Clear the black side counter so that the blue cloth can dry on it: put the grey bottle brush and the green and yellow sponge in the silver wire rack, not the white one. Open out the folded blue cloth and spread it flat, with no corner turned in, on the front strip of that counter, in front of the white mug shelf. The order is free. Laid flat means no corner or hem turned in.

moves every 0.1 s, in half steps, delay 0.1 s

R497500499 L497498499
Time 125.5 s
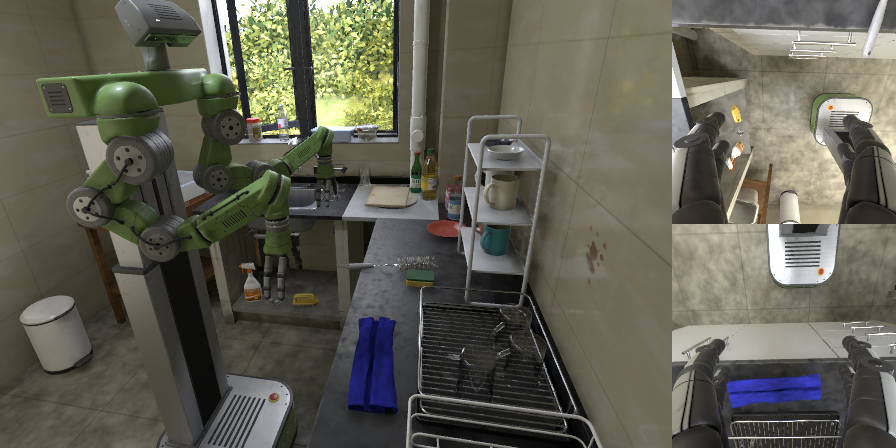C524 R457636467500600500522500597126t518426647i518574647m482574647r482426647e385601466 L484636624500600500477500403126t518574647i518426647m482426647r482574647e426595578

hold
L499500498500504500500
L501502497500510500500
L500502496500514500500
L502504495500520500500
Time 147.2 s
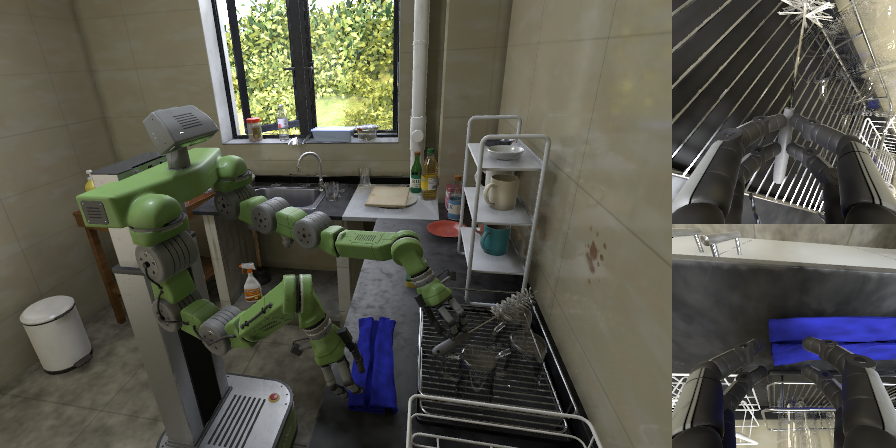C524 R498670411542590494514500599041t518471647i518529646m482529646r482471646e418658446 L566670446545581463531447421002t519514645i518495643m482490645r482511644e475622514

hold
hold
hold
hold
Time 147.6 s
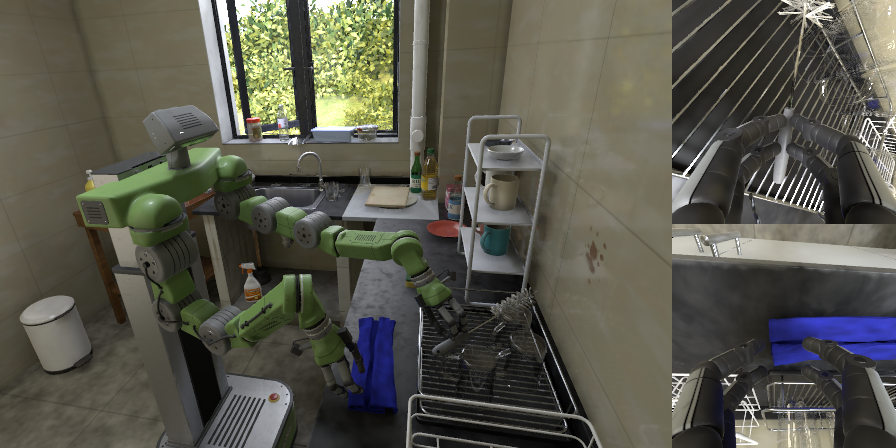C524 R498670411542590494514500599041t518471647i518529646m482529646r482471646e418658446 L566670446545581463531447421002t519514645i518495643m482490645r482511644e475622514

hold
hold
hold
hold
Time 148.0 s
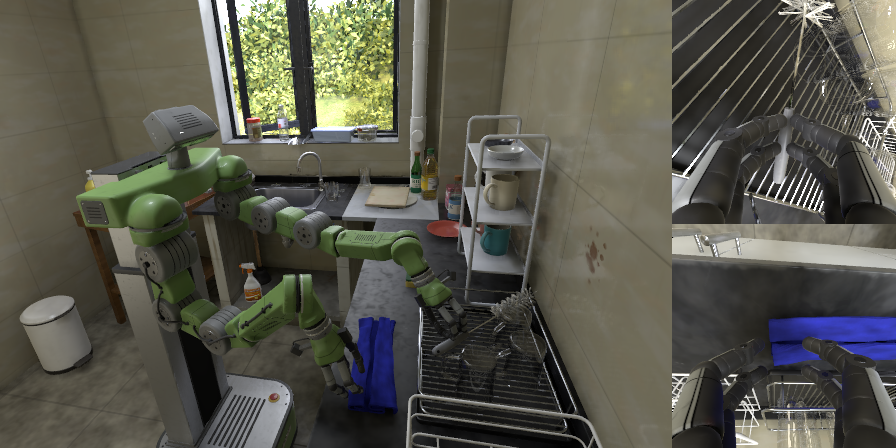C524 R498670411542590494514500599041t518471647i518529646m482529646r482471646e418658446 L566670446545581463531447421002t519514645i518495643m482490645r482511644e475622514

hold
hold
hold
hold
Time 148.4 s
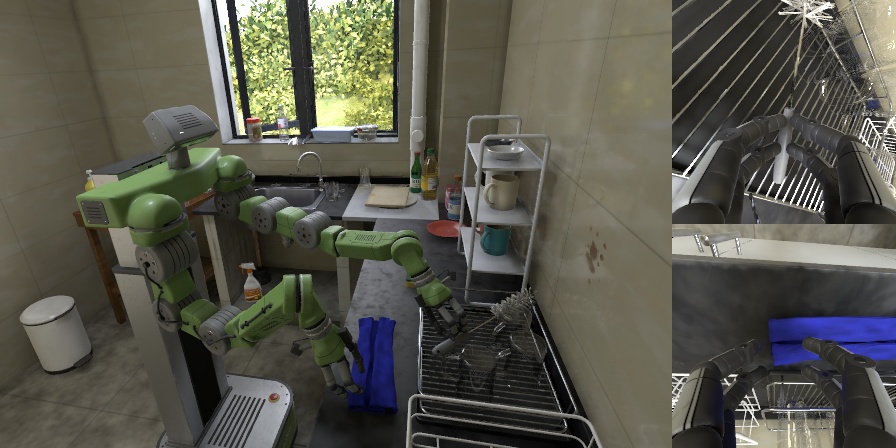C524 R498670411542590494514500599041t518471647i518529646m482529646r482471646e418658446 L566670446545581463531447421002t519514645i518495643m482490645r482511644e475622514

hold
hold
hold
hold
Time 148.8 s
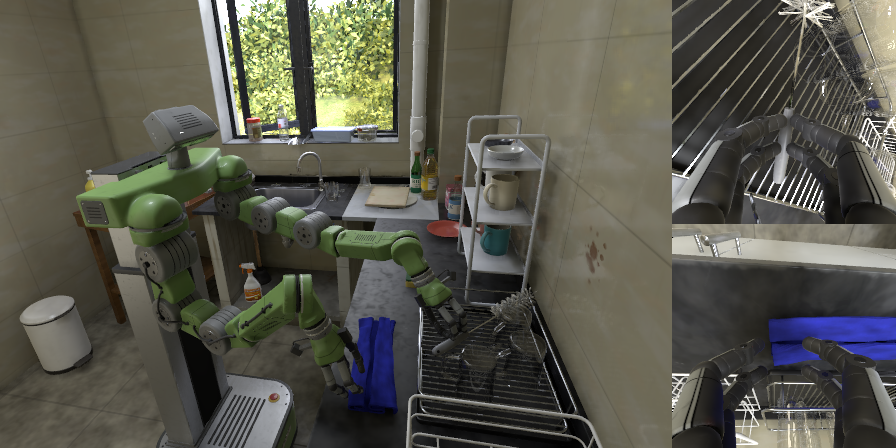C524 R498670411542590494514500599041t518471647i518529646m482529646r482471646e418658446 L566670446545581463531447421002t519514645i518495643m482490645r482511644e475622514

hold
hold
hold
hold
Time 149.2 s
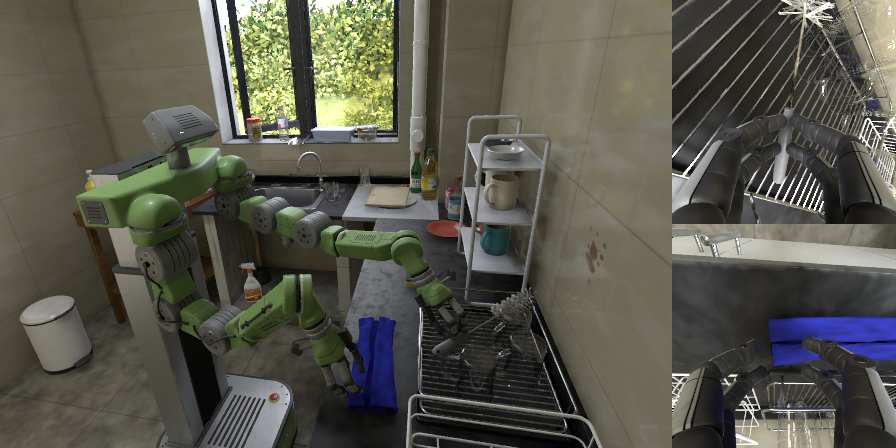C524 R498670411542590494514500599041t518471647i518529646m482529646r482471646e418658446 L566670446545581463531447421002t519514645i518495643m482490645r482511644e475622514

hold
hold
hold
hold
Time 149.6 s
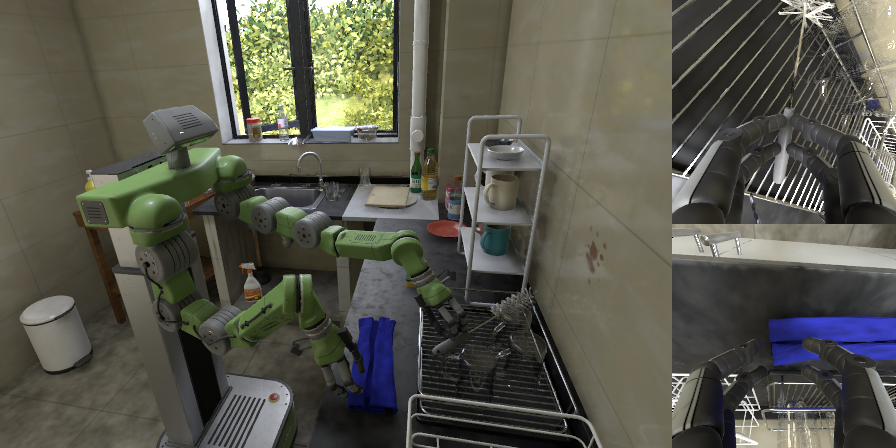C524 R498670411542590494514500599041t518471647i518529646m482529646r482471646e418658446 L566670446545581463531447421002t519514645i518495643m482490645r482511644e475622514

hold
hold
hold
hold
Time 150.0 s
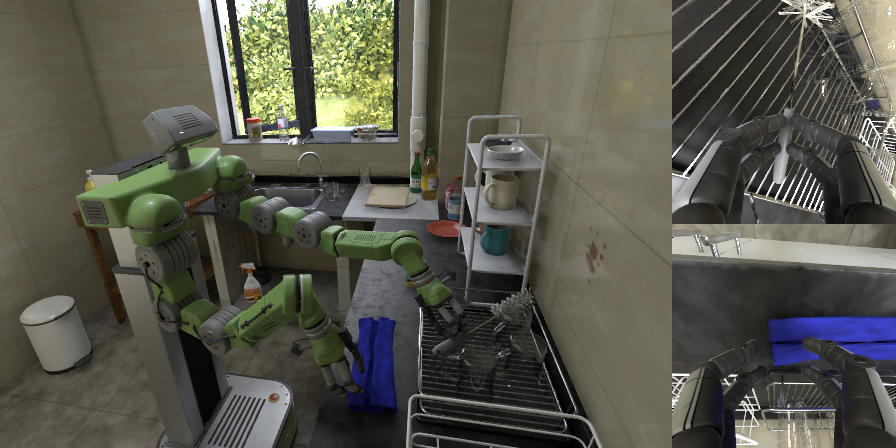C524 R498670411542590494514500599041t518471647i518529646m482529646r482471646e418658446 L566670446545581463531447421002t519514645i518495643m482490645r482511644e475622514

hold
hold
hold
hold
